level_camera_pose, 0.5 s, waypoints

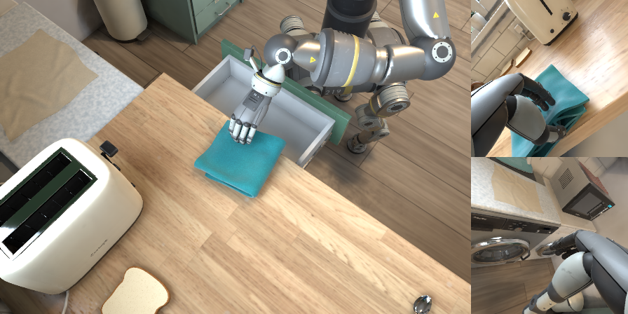R -158 581 932, -1 100 0, -100 -1 -9, 81, tips 13 -10 103, 18 89 104, 3 89 105, -11 90 102, -24 88 86. L -10 753 434, -7 99 -10, 63 12 77, 32, tips 13 -17 105, 18 -62 105, 3 -62 105, -11 -62 102, -23 -64 92. Camera 1696, -3 90 43, 100 4 0
R460645483499600500400499491081t500500500i500500500m500500500r500500500l500500500 L498688358493599490563512577032t500500500i500500500m500500500r500500500l500500500

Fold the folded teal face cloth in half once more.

L498689359494599490563512577047t500508500i500493500m500492500r500494500l500492500
